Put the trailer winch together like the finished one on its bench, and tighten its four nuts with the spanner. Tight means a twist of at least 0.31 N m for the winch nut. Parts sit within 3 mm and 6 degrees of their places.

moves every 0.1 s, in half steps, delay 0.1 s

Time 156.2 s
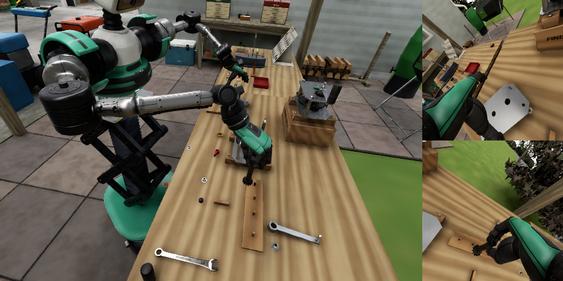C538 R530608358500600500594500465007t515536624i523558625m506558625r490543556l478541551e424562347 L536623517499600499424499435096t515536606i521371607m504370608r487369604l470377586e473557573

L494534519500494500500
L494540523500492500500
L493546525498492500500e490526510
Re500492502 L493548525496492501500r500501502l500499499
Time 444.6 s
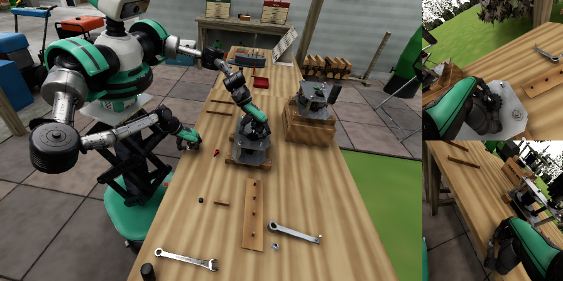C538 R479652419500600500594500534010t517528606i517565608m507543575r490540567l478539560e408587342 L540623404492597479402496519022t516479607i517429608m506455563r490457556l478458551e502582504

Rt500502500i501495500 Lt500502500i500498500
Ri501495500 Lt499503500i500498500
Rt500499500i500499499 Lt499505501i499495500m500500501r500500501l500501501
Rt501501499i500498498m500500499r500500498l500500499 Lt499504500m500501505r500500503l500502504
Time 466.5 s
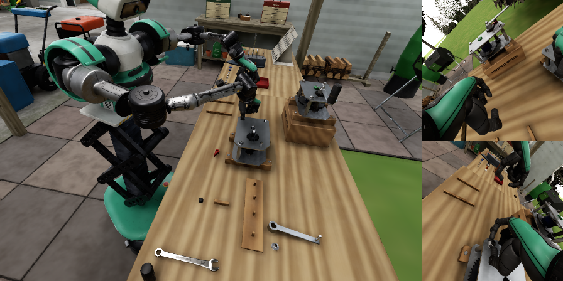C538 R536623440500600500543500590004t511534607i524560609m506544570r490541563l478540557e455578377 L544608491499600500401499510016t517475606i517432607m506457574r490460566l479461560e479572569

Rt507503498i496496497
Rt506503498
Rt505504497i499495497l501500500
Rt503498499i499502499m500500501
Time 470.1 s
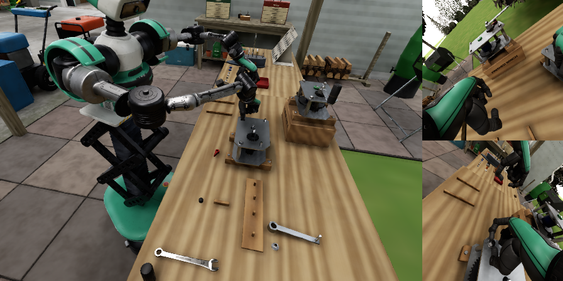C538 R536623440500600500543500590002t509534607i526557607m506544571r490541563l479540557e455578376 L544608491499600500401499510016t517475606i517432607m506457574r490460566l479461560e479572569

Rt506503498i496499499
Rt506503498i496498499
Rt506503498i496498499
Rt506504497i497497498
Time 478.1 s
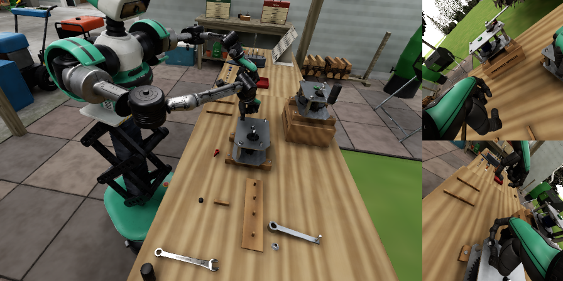C538 R536623440500600500543500590003t511533607i525558607m506544571r490541563l479540557e455578376 L544608491499600500401499510016t517475606i517432607m506457574r490460566l479461560e479572569

Ri496498499
Rt505504498i496498499
Rt505504497
Rt502498499i498503500
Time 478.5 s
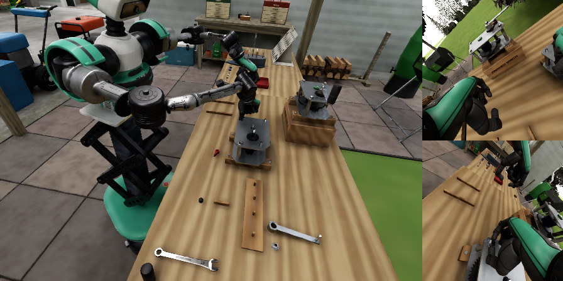C538 R536623440500600500543500590004t517532608i519559608m506544571r490541563l479540557e455578376 L544608491499600500401499510016t517475606i517432607m506457574r490460566l479461560e479572569

Rt502497499i499506500
Rt501496500i499507501
Rt498498500i502504501
Rt493500500i507501500
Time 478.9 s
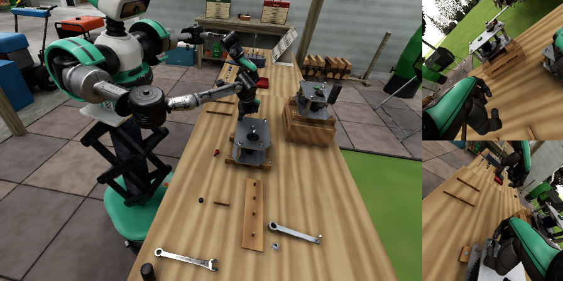C538 R536623440500600500543500590011t519528607i518566608m506544571r490541563l479540557e455578377 L544608491499600500401499510016t517475606i517432607m506457574r490460566l479461560e479572569

Rt489502500i510498500
Rt489502500i510496500
Rt494503500i505495500
Rt500505499i499494499
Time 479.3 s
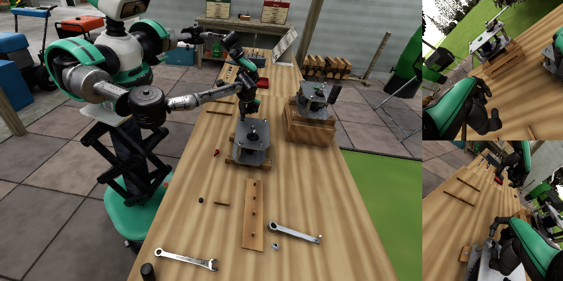C538 R536623440500600500543500590007t506531607i530562608m506544571r490541563l479540557e455578376 L544608491499600500401499510016t517475606i517432607m506457574r490460566l479461560e479572569

Rt504507499i496493498
Rt506506499i496494498
hold
Rt505503499i498498499
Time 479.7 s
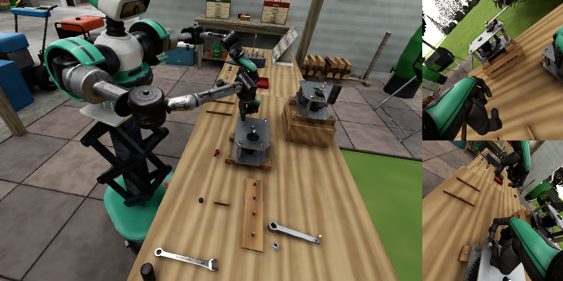C538 R536623440500600500543500590001t509534607i527557607m506544571r490541563l479540557e455578376 L544608491499600500401499510016t517475606i517432607m506457574r490460566l479461560e479572569

Rt505503498i497498498
Rt506503498i496498498
Rt507503498i496498499
Rt507503498i496498499
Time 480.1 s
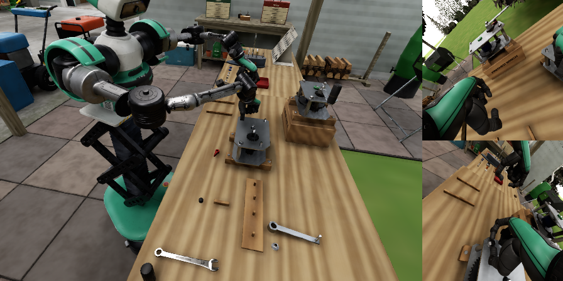C538 R536623440500600500543500590003t512533607i524559608m506544571r490541563l479540557e455578376 L544608491499600500401499510016t517475606i517432607m506457574r490460566l479461560e479572569

Rt506503497i496497498
Rt505504497
Rt502498499i498502500
Ri499504500
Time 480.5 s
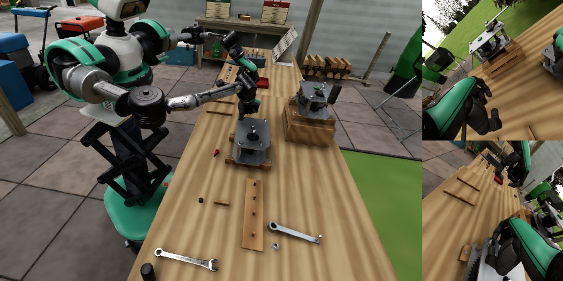C538 R536623439500600500543500590004t518532607i519559608m506544571r490541563l479540557e455578376 L544608491499600500401499510016t517475606i517432607m506457574r490460566l479461560e479572569

Rt501496500i499507501
Rt500497500i501505500
Rt495498500i505502500
Rt490501500i509499500
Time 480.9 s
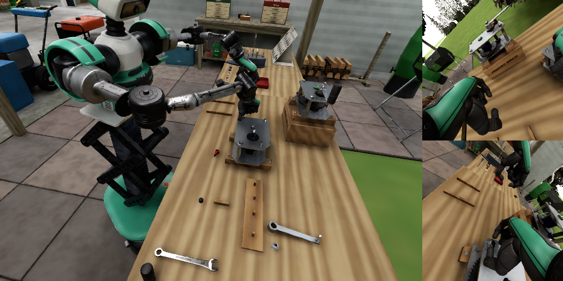C538 R536623440500600500543500590012t517528607i520566608m506544571r490541563l479540557e455578377 L544608491499600500401499510016t517475606i517432607m506457574r490460566l479461560e479572569

R500500500t489502500i510497500
Rt493503500i507496500
Rt498505500i501494500
Rt502507499i497493498
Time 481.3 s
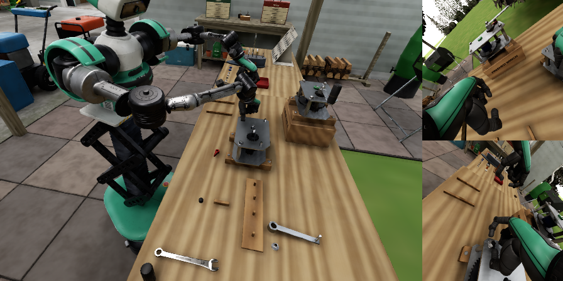C538 R536624440500600500543500590007t507531607i530562608m506544571r490541563l479540557e455578377 L544608491499600500401499510016t517475606i517432607m506457574r490460566l479461560e479572569

Rt504507499i495493498
Rt505505499
hold
Rt506503498i498498499
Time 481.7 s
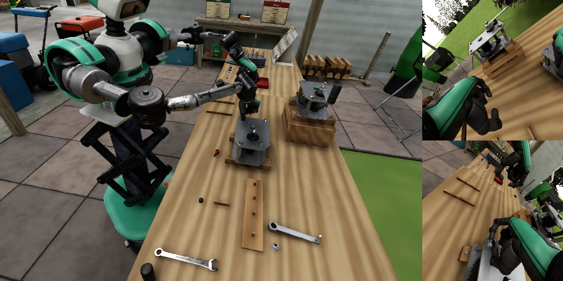C538 R536623440500600500543500590002t508534607i526557607m506544571r490541563l479540557e455578376 L544608491499600500401499510016t517475606i517432607m506457574r490460566l479461560e479572569

Rt506503498i497498499
Rt507503498i496499499
Rt507503497i496498498
Rt506504497i496498498
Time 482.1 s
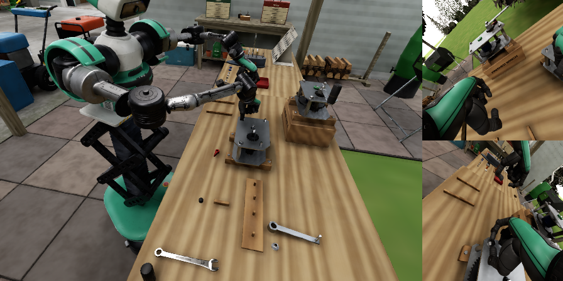C538 R536623440500600500543500590004t513533608i523559608m506544571r490541563l479540557e455578376 L544608491499600500401499510016t517475606i517432607m506457574r490460566l479461560e479572569

Rt506504497i497497498
hold
Rt502498499i498503500
Rt501497499i499506501
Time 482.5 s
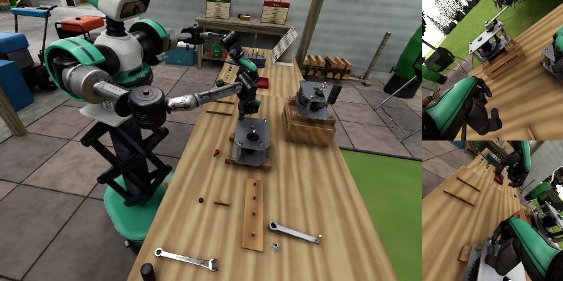C538 R536624440500600500543500590005t519532607i519559607m506544571r490541563l479540557e455578376 L544608491499600500401499510016t517475606i517432607m506457574r490460566l479461560e479572569

Rt500496500i499507501
Rt497498500i503504501
Rt492500500i508500500
Rt489502500i511497500
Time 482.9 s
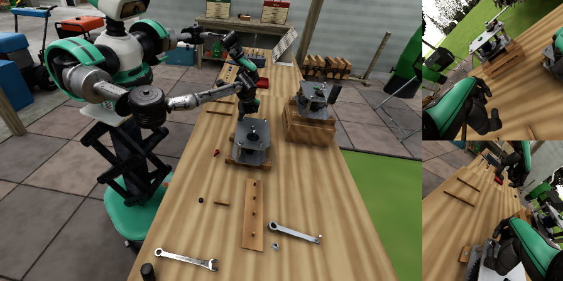C538 R536624440500600500543500590012t517528607i520566608m506544571r490541563l479540557e455578377 L544608491499600500401499510016t517475606i517432607m506457574r490460566l479461560e479572569

Rt490502500i509496500
Rt495504500i503495499
Rt501506499i498494498
Rt505508499i496493498
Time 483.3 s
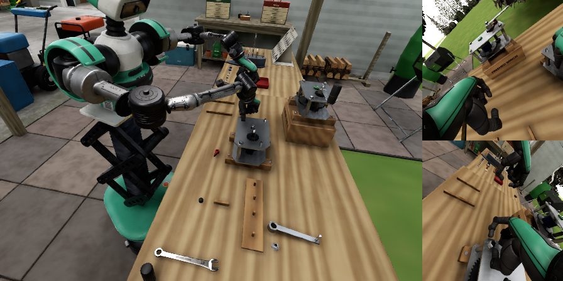C538 R536624440500600500543500590004t507533607i529560607m506544571r490541563l479540557e455578377 L544608491499600500401499510016t517475606i517432607m506457574r490460566l479461560e479572569

Rt505505499i496495499
Rt505504499
Rt505503498
Rt505503498i497498499
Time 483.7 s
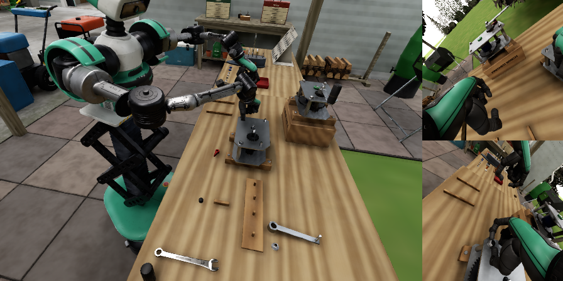C538 R536623440500600500543500590002t509534607i526557607m506544571r490541563l479540557e455578376 L544608491499600500401499510016t517475606i517432607m506457574r490460566l479461560e479572569

Rt506503498i496499499
Rt507503498i496499499
Rt507503497i496498498
Rt506504497i497497498
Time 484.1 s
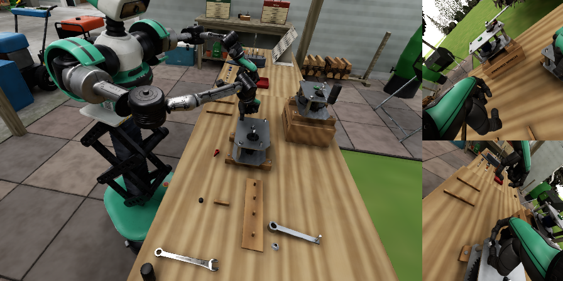C538 R536623440500600500543500590004t515532608i521559608m506544571r490541563l479540557e455578376 L544608491499600500401499510016t517475606i517432607m506457574r490460566l479461560e479572569

Rt505504497
Rt502499499i498502500
Rt502498499i499505501
Rt501497499i499507501
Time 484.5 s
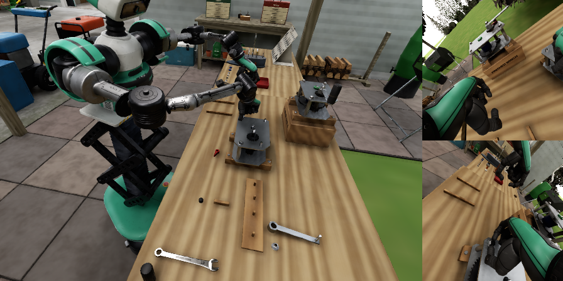C538 R536624440500600500543500590006t518531607i518560607m506544571r490541563l479540557e455578376 L544608491499600500401499510016t517475606i517432607m506457574r490460566l479461560e479572569

Rt499497499i502505500
Rt494499500i506501500
Rt490501500i510498500
Rt489502500i510496500
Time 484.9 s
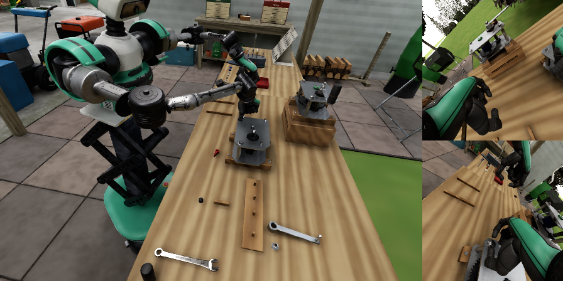C538 R536624440500600500543500590011t513529607i524565608m506544571r490541563l479540557e455578377 L544608491499600500401499510016t517475606i517432607m506457574r490460566l479461560e479572569

Rt493503500i505496500
Rt499505500i500494499
Rt503507499i496493498
Rt505507499i496493498
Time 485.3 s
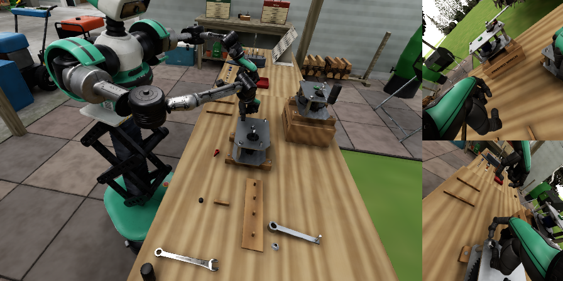C538 R536624440500600500543500590004t507533607i529559608m506544571r490541563l479540557e455578377 L544608491499600500401499510016t517475606i517432607m506457574r490460566l479461560e479572569

Rt505505499i497496499
hold
Rt505503498i497499499
Rt506503498i496499499
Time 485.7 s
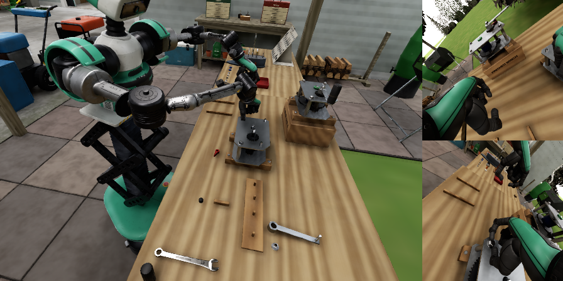C538 R536623440500600500543500590001t509534607i526557607m506544571r490541563l479540557e455578376 L544608491499600500401499510016t517475606i517432607m506457574r490460566l479461560e479572569

Rt507503498i496499499
Rt507503498i496499499
Rt507503498i497498499
Rt506503497i497497498
